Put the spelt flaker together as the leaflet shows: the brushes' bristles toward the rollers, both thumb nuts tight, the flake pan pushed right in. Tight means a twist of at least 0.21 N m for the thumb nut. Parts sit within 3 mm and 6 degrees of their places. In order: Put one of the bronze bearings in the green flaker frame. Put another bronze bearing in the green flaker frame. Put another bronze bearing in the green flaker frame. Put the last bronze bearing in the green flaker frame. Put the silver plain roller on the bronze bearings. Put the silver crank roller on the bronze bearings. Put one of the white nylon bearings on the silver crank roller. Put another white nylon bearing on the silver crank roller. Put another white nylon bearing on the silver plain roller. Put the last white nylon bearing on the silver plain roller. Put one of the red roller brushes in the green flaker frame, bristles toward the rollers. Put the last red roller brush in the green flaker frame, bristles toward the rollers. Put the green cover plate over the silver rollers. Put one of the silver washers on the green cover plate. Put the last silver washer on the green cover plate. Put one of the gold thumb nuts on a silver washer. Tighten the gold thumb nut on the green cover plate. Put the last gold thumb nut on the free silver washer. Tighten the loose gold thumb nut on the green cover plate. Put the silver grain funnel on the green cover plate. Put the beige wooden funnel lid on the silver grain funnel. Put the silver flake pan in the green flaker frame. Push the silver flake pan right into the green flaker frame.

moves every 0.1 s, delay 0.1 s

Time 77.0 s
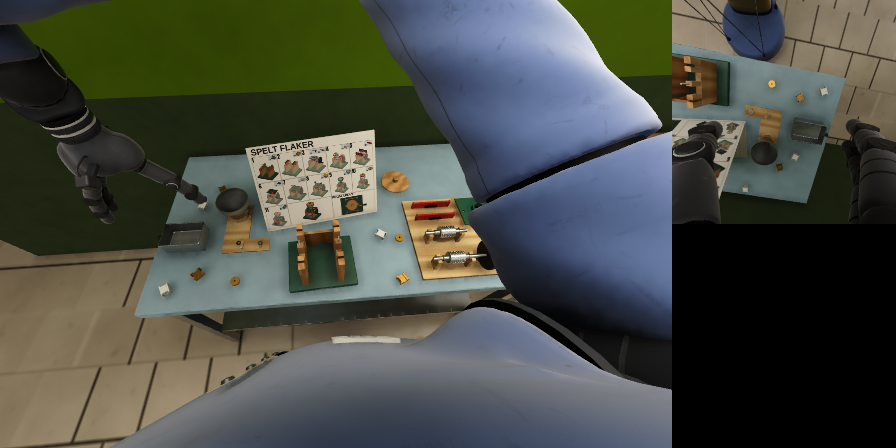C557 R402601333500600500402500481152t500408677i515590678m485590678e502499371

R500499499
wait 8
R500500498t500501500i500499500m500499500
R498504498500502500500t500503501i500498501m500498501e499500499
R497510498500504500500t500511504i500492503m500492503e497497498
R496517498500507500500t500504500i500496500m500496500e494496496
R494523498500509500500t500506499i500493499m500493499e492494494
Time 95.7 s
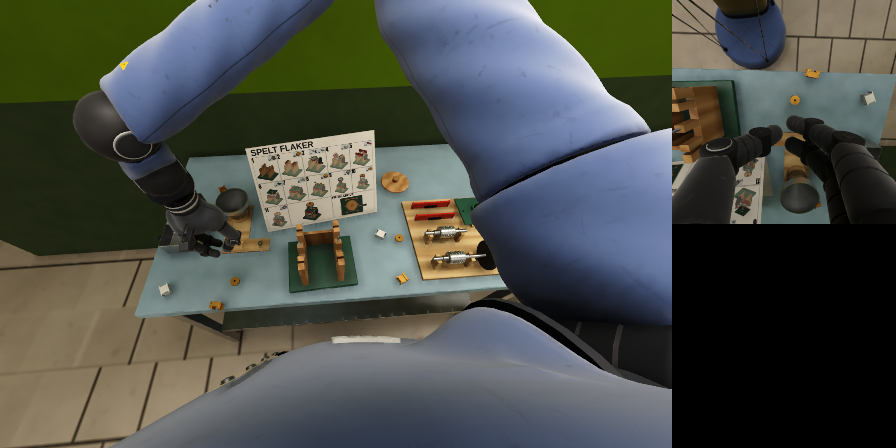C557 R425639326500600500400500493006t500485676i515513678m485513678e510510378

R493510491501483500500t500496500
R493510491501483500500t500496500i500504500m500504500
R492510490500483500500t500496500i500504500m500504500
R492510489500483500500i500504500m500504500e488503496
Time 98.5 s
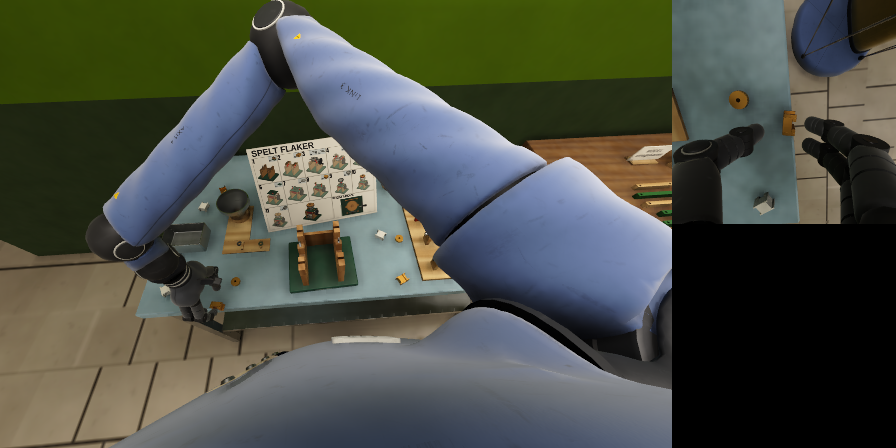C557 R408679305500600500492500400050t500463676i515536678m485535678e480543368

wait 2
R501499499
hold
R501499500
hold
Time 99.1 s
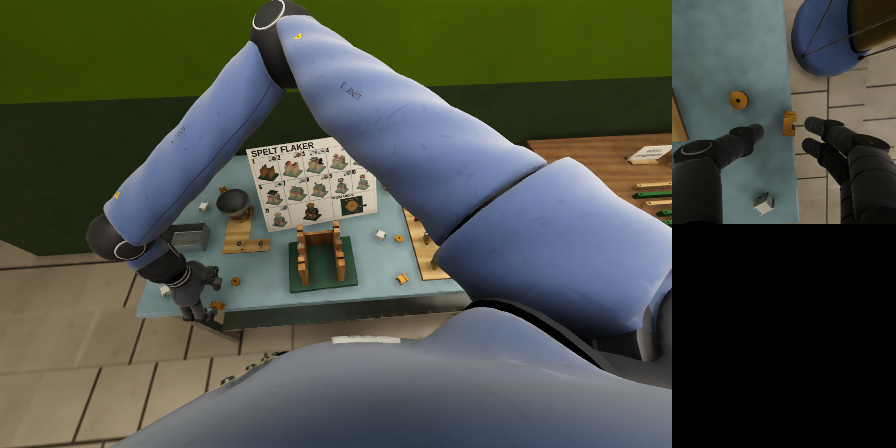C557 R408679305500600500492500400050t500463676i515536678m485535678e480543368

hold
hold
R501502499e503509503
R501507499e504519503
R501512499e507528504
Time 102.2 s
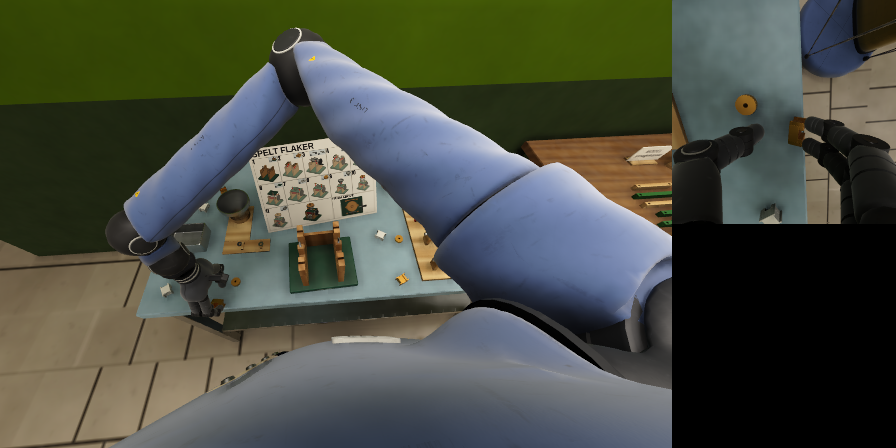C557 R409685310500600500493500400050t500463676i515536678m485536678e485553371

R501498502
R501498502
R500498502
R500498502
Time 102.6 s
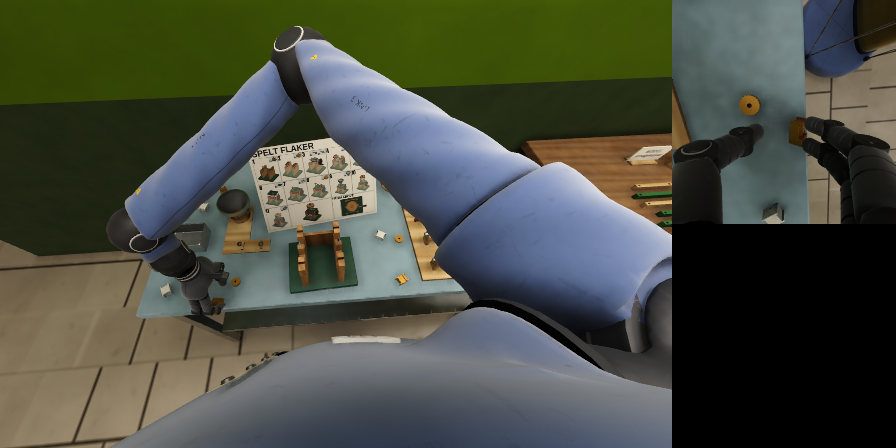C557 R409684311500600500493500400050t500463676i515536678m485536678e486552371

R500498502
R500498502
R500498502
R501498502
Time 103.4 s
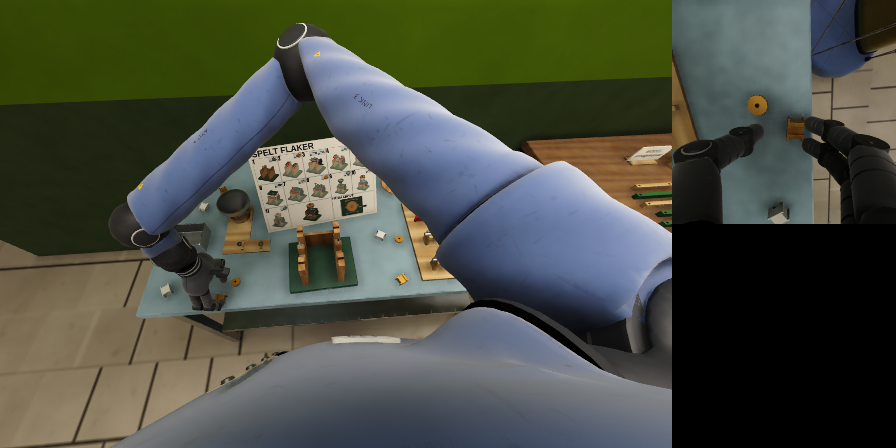C557 R409684314500600500493500400050t500463676i515536678m485536678e487552372

hold
R500500497501500500500i500499500m500499500
R499501494t500504499i500497499m500497499
R498501491t500503500i500497500m500497500
R498502490500499499500t500504499i500497499
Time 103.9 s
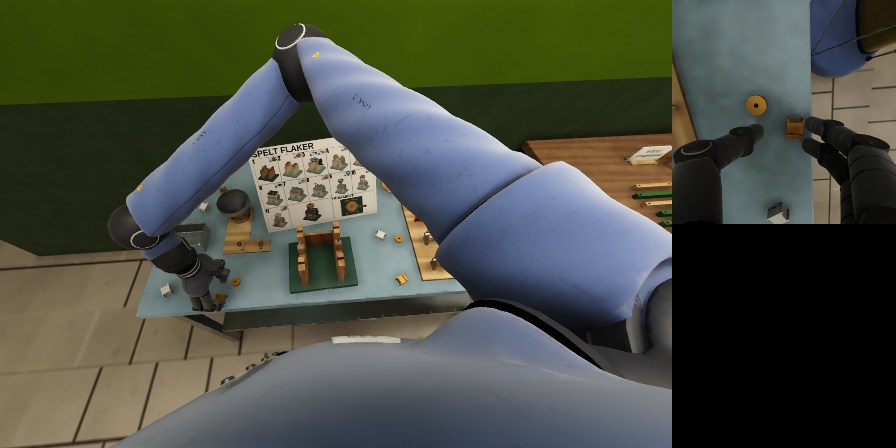C557 R409684313500600500493500400049t500463676i515535678m485535678e486552371

R498503491t500502500i500498500m500498500
R499505493t500504499i500497499m500497499
R500507496t500500501i500499501m500499500
R500508498t500504500i500497500m500496500
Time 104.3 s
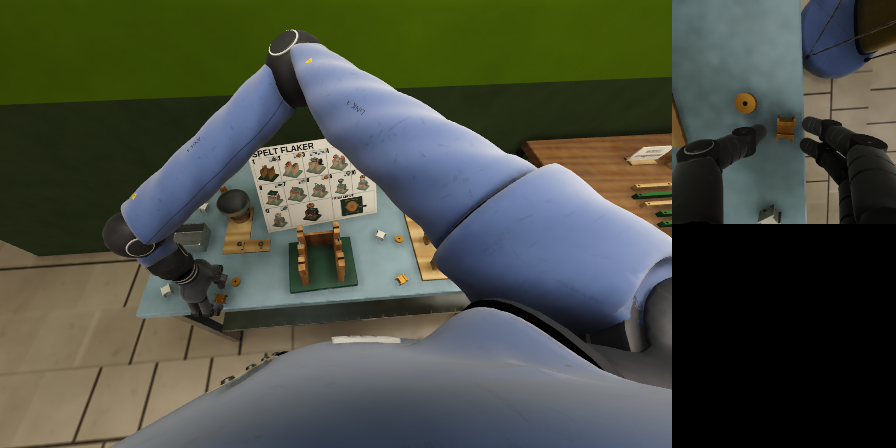C557 R408686309501600500494500400042t500467676i515532678m485532678e483554370

R500507499t500499501i500500501m500500501
R500506500
Ri500501500
Rm500501500
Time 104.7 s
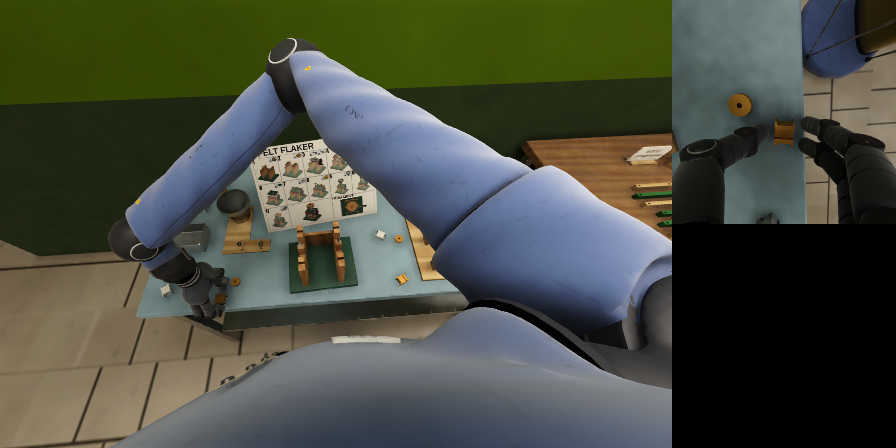C557 R408689309501600500494500400040t500468676i515531678m485530678e483556369

Rt500499500
hold
Rt500504500i500496500m500495500
Rt500505500i500495500
Rt500505500m500495500
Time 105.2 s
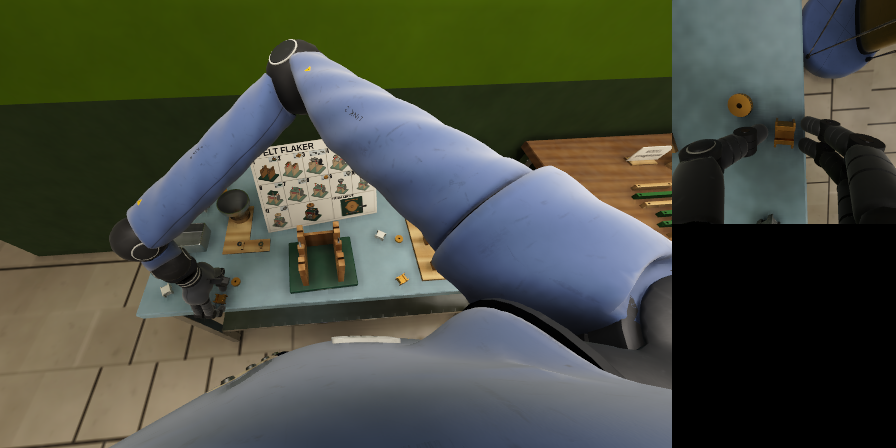C557 R408690309501600500494500400038t500469677i515530678m485529678e483556369

Rt500505500i500495500m500495500
Rt500505500i500495500m500495500
Rt500505500i500495500m500495500
Rt500505500i500495500m500495500
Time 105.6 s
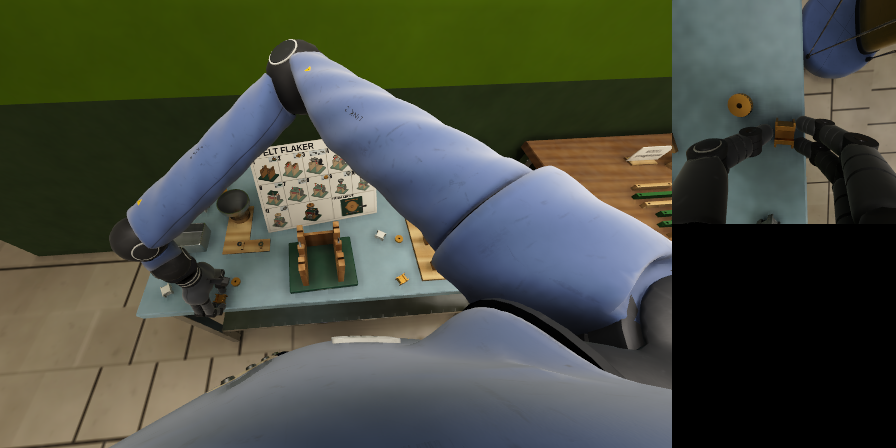C557 R408690309501600500494500400026t500475677i515524678m485523678e483556369

Rt500505500i500495500m500494500
Rt500502499i500498499m500498499
Rt500505498i500496498m500496498
Rt500509496i500493497m500493497
Rt500510496
Ri500493498m500492498
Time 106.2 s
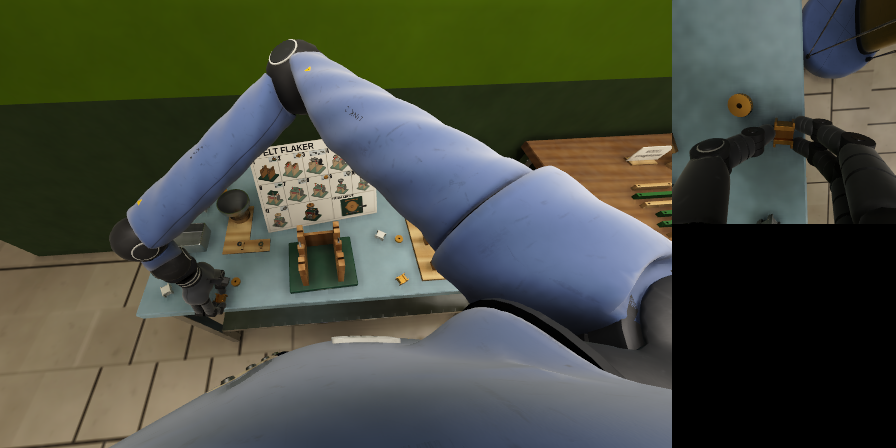C557 R408690309501600500494500400021t500477676i515521678m485521678e483556369

hold
hold
hold
hold
hold
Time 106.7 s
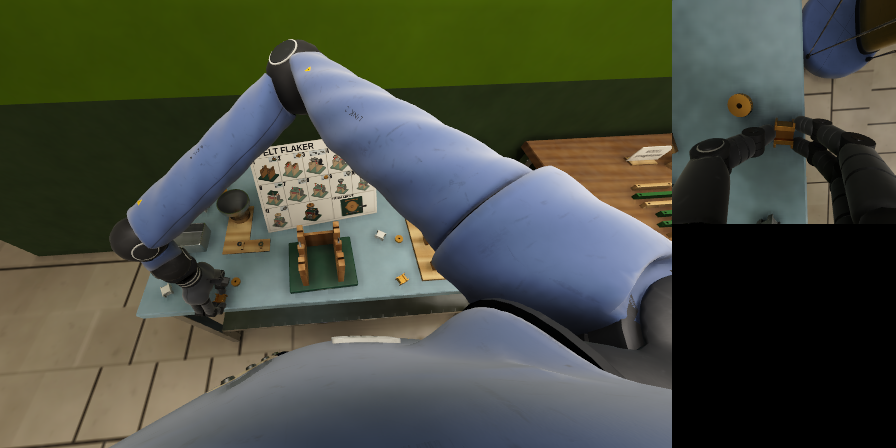C557 R408690309501600500494500400021t500478676i515521678m485521678e483556369

R500497499
R500495500
R500492500
R500490501
R501488503
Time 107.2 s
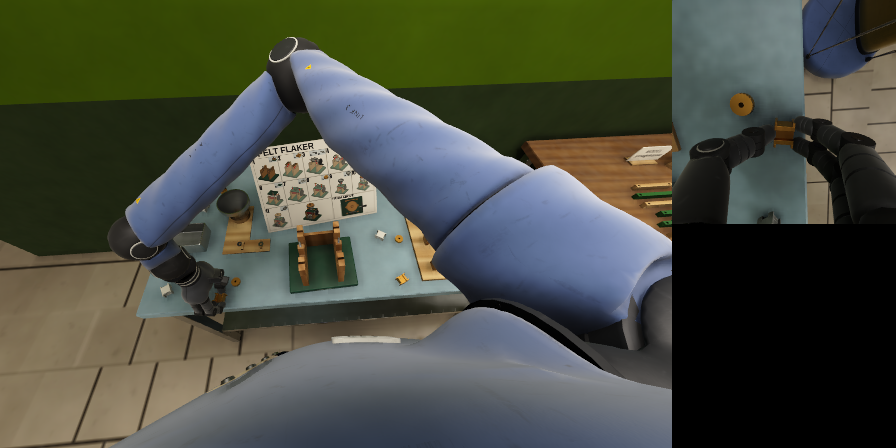C557 R408688309501600500494500400021t500478676i515521678m485521678e483555370

R502486505e505487504
R502486506
R502486506
R503488506
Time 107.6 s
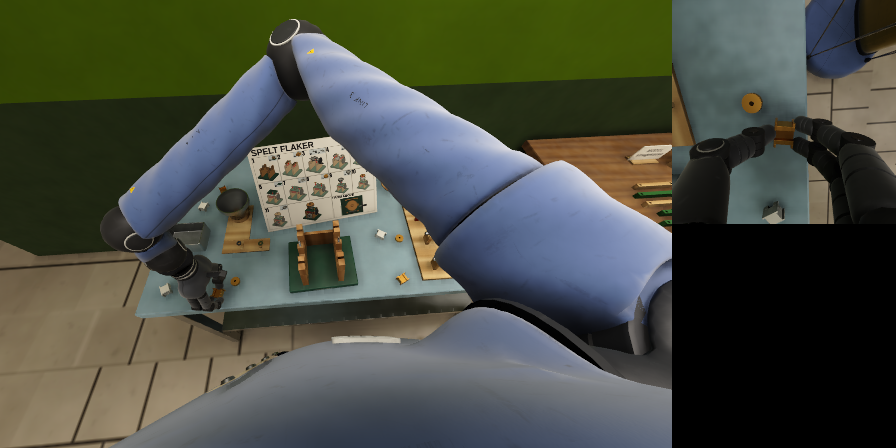C557 R409681312501600500494500400021t500478676i515521678m485521678e485549371

R503491505
R501493503
R500494502
hold
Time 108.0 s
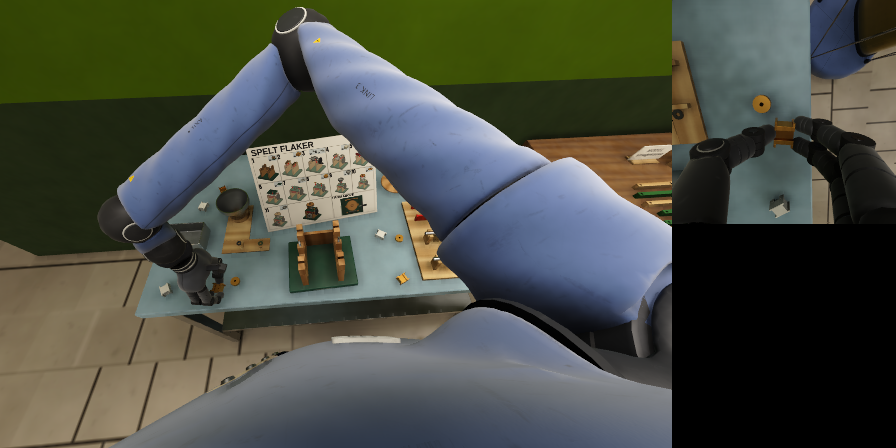C557 R410678314501600500494500400021t500478676i515521678m485521678e487546372

hold
hold
hold
R502496500500502500500
R503492501500503500500
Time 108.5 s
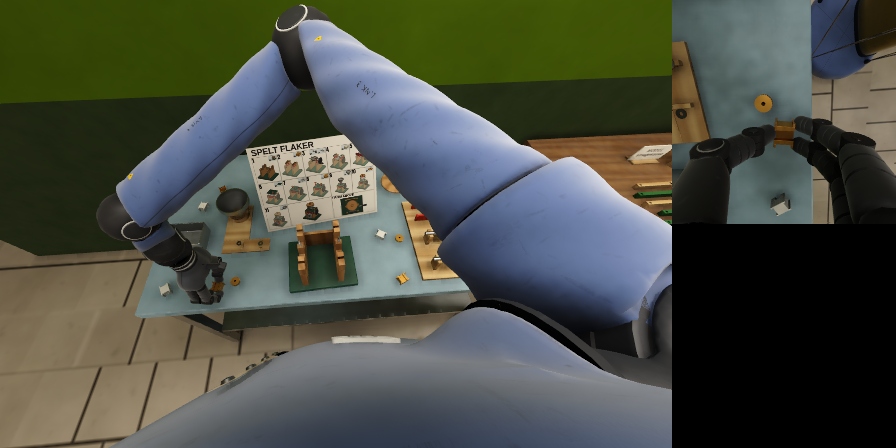C557 R410677314501600500494500400021t500478676i515521678m485521678e487546372

R504488501500505500500
R505486501500507500500
R506482503500509500500
R507479504500511500500
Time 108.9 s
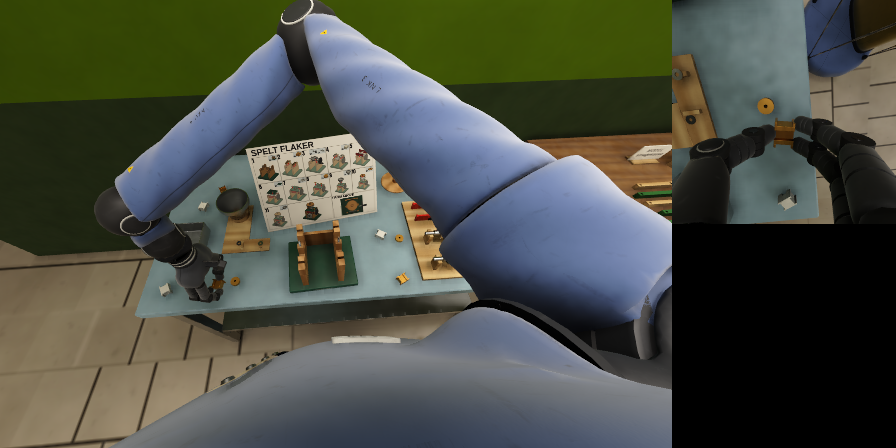C557 R411673315501600500486500401021t500478676i515521678m485521678e490544374

R509475505500513500500
R510472506500514500500e516482507
R510470507500515500500e512465503
R512469506500516500500e513461502
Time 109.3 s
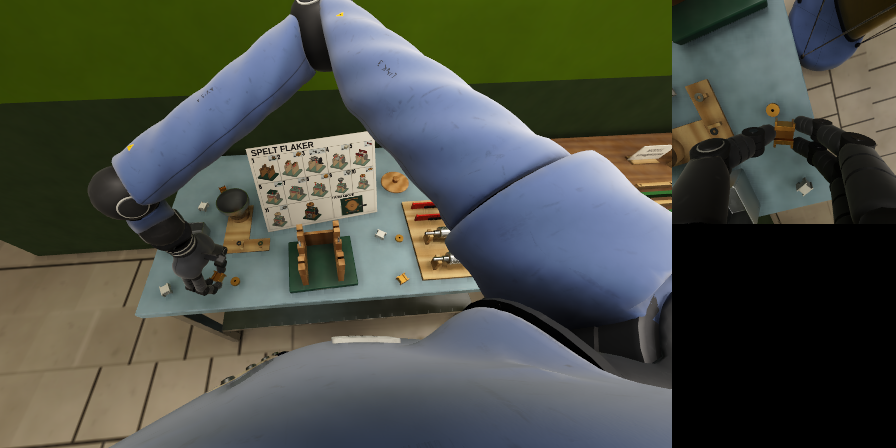C557 R415663318500600500468500405021t500478676i515521678m485521678e496538376

R513470506500516500500e519473505
R515474507500516500500e522482507
R518479509500516500500e521472503
R521482510500516500500e521470502
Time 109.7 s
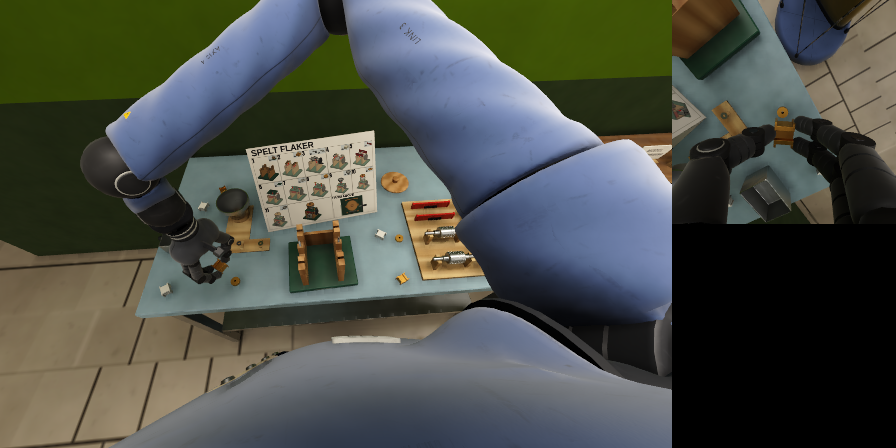C557 R421651321499600501446500416021t500478676i515521678m485521678e503525378

R524485509499516499500e526482506
R525487508499516499500e530492509
R526490510500516500500e531497509
R526489510500516500500e532496509
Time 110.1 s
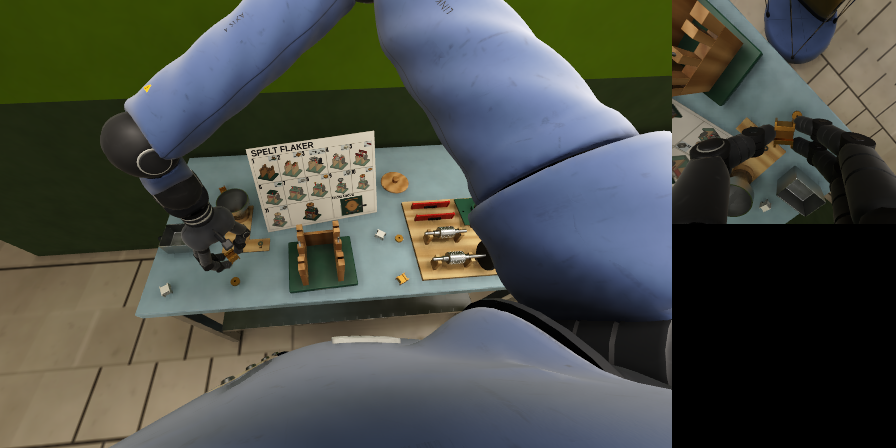C557 R431644325499600500427500431021t500478676i515521678m485521678e513516380

R526489509500516499500e532496508
R526490509500516499500e532497507
R526490510500516499500e534496506
R526490510500516499500e534496506
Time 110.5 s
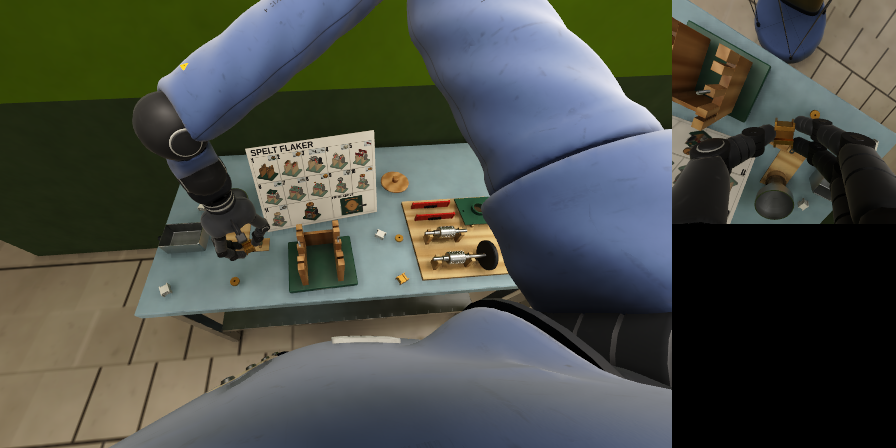C557 R442640330499600500413500451021t500478676i515521678m485521678e527514383

R528494510500515499500e535499506
R528496511500513500500e536500505
R529501510500511500500e536503504
R529504510500509499500e535505504
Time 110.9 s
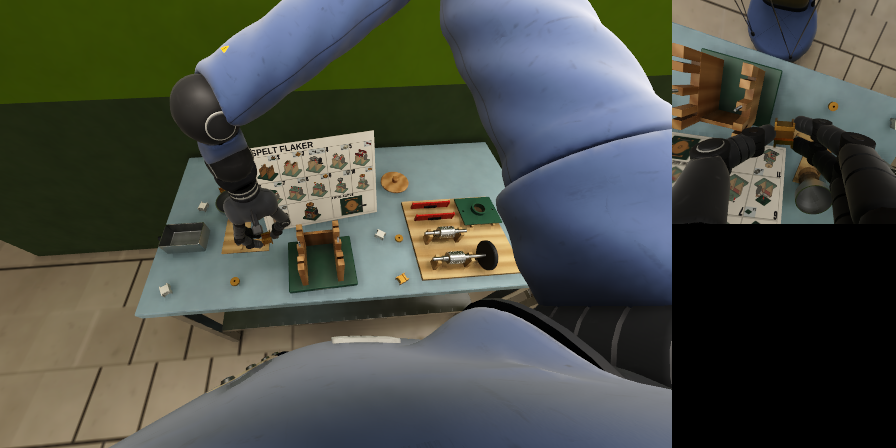C557 R455638335499600500404499471021t500478676i515521678m485521678e541512385

R526505509500507499500e531506503
R523505507500506499500e529506503
R519505505500505499500t500509497m500491497e525506502
R515504504500504500500e521505501
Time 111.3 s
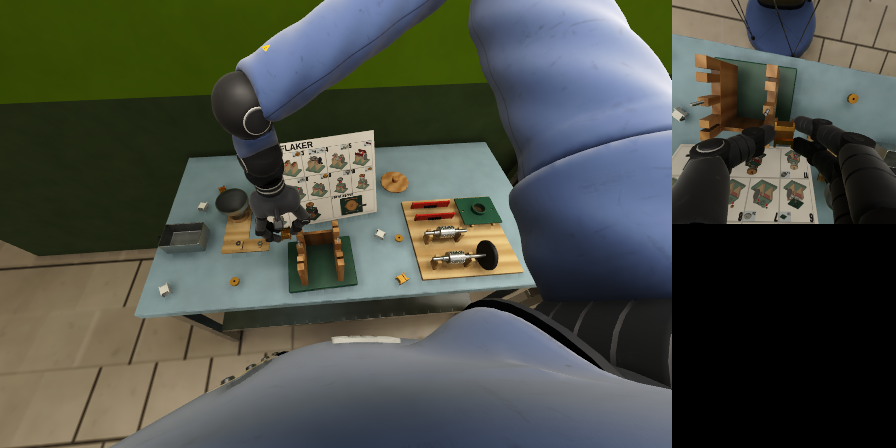C557 R466640339500600500401500483021t500478676i515521678m485521678e554514386

R511502504500503500500
R508501503501502499500
hold
hold
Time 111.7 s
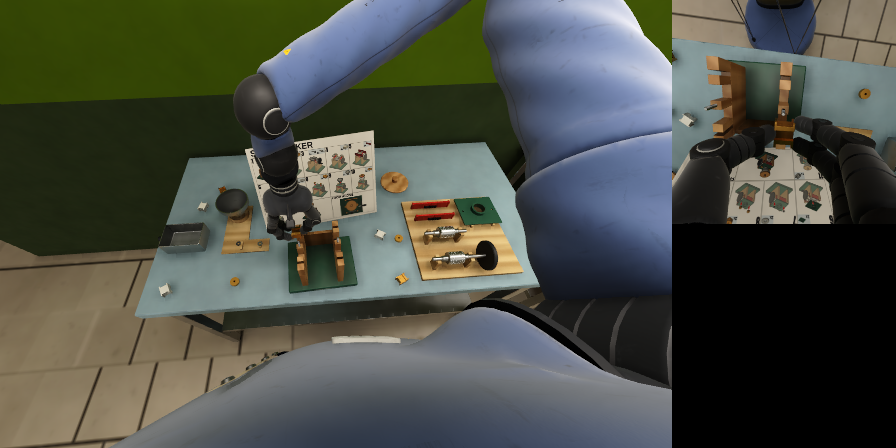C557 R472642341500600500401500488021t500478676i515521678m485521678e560516386

R499498498500500500500
hold
hold
R499500499
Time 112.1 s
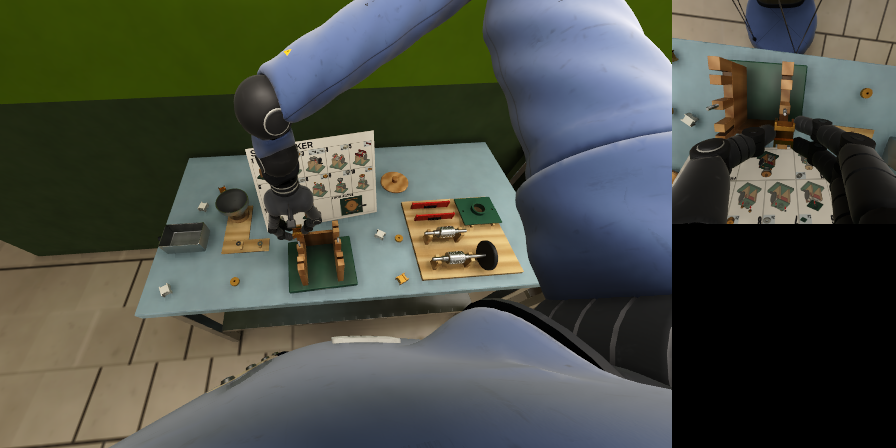C557 R472642341500600500401500488021t500478676i515521678m485521678e560516386

R499503499
R499505499
R499506499
R499507499
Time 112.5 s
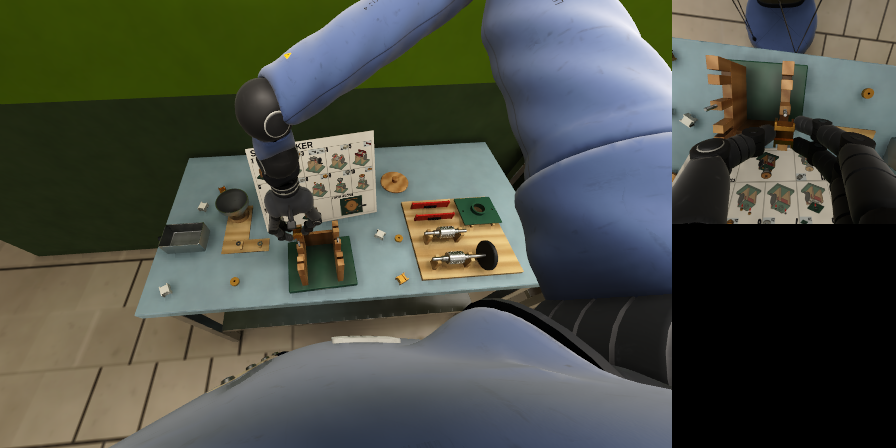C557 R472644341500600500401500488021t500478676i515521678m485521678e560517386

R499508499500500501500
R499508499
R500508499
R500505499500499500500
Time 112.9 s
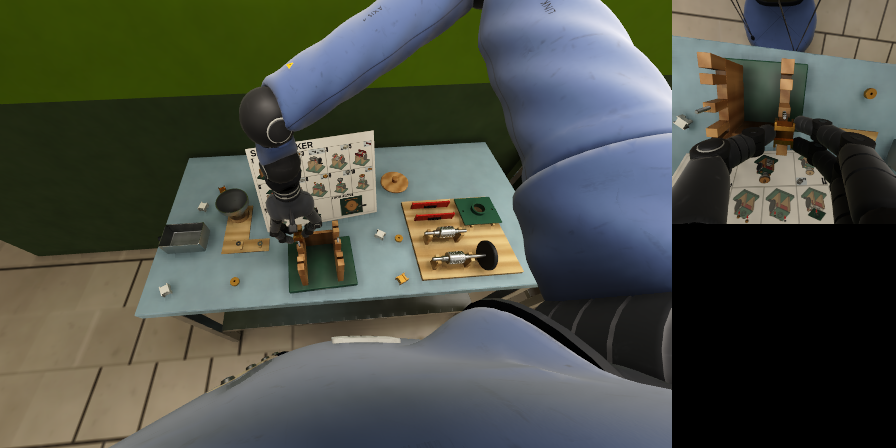C557 R472647341499600500401499488021t500478676i515521678m485521678e560521387

R499503499
hold
hold
hold
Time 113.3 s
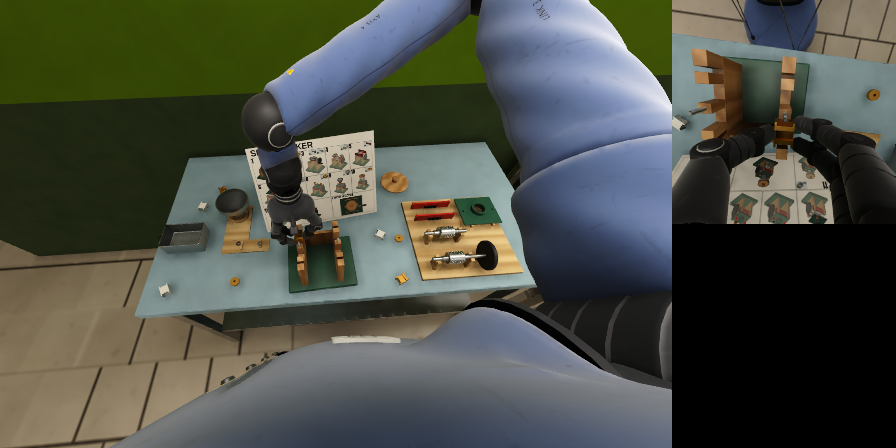C557 R472650341499600500401499487021t500478676i515521678m485521678e560522387

hold
R499499498
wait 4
R499500498500501499500
R499501499
R498501499
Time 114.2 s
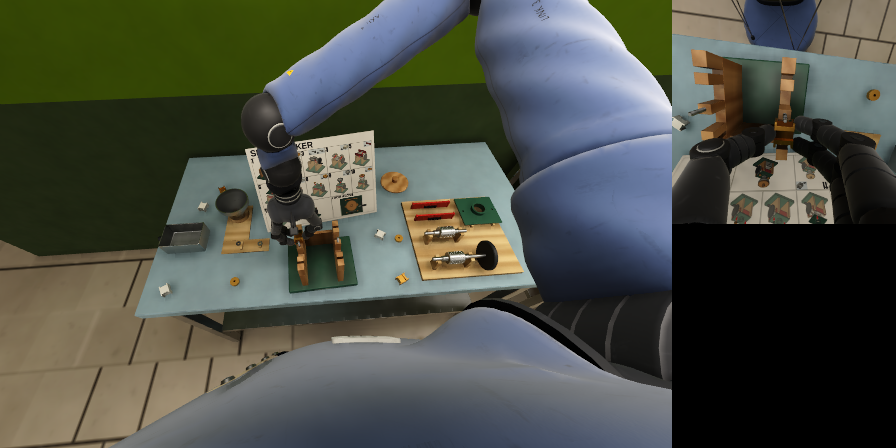C557 R472650341500600500401500488021t500478676i515521678m485521678e559523387

R499502499
R499503498
R499503498
R499503498
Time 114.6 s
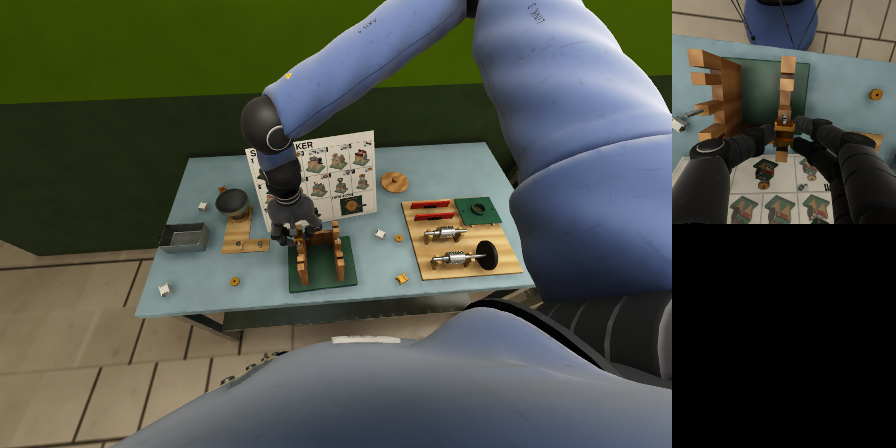C557 R472651341500600500401500488021t500478676i515521678m485521678e559524388

R499503499
R499503499
R499503498e501502500
R499504498e501502500
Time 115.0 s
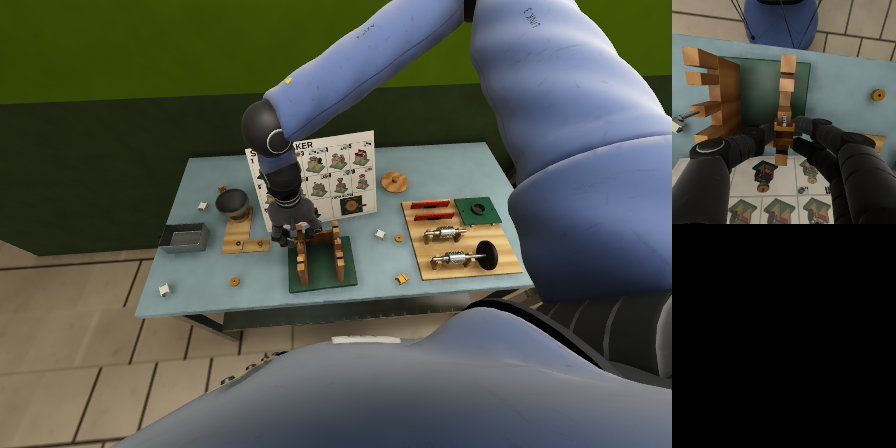C557 R472653341500600500401500488020t500478676i515521678m485521678e559525388

R499504499
R499503499
R499503499
R499503498
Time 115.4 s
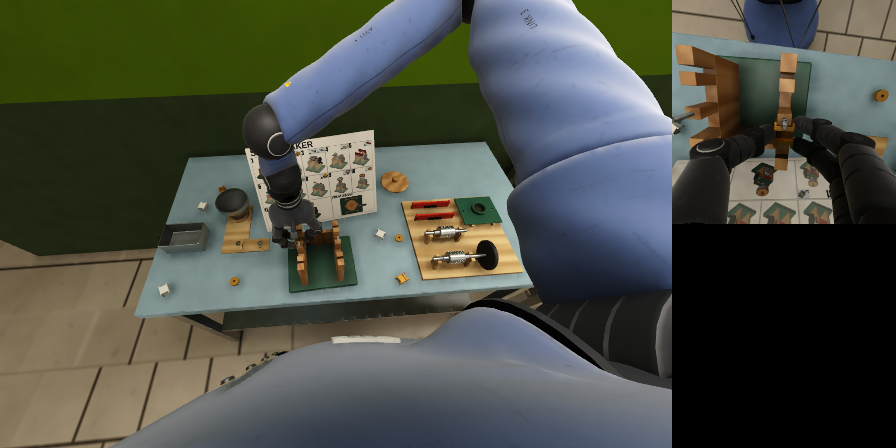C557 R472655341500600500401500488020t500478676i515521678m485521678e558526388

R499503498
R499504499
R499504498
R499503498
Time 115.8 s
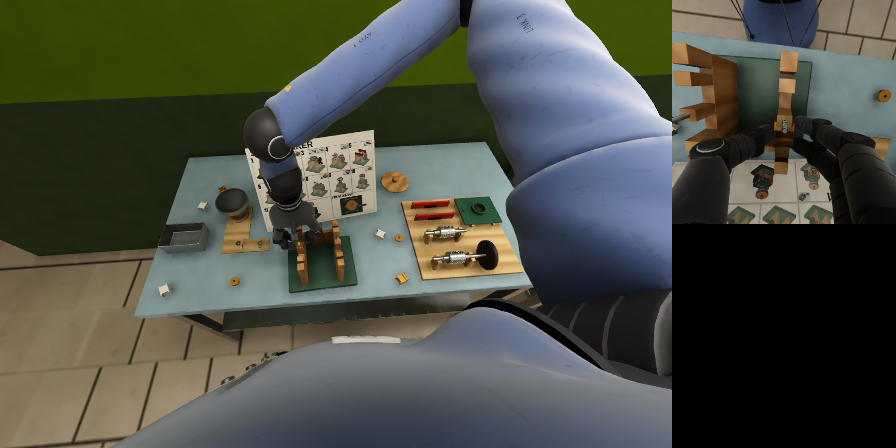C557 R472657341500600500401500488020t500478676i515521678m485521678e558527388

R499503498
R499504498
R499503499
R499503499
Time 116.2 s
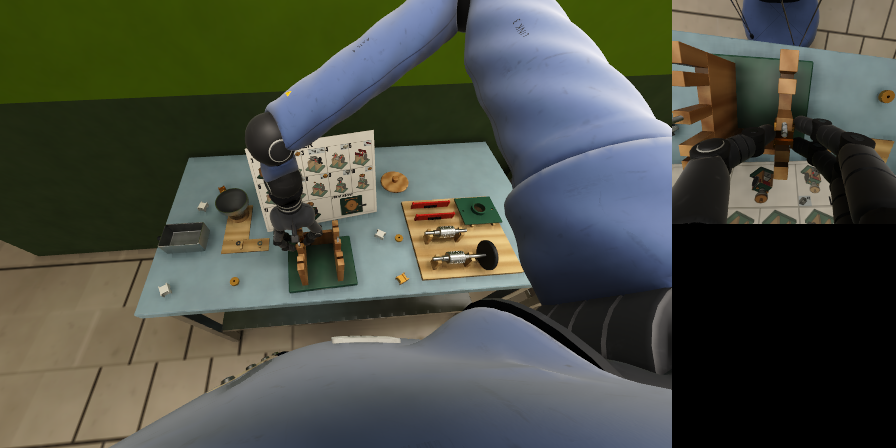C557 R472659341500600500401500488020t500478676i515521678m485521678e557529388

R499503498
R499503498
R499502499
R499501498
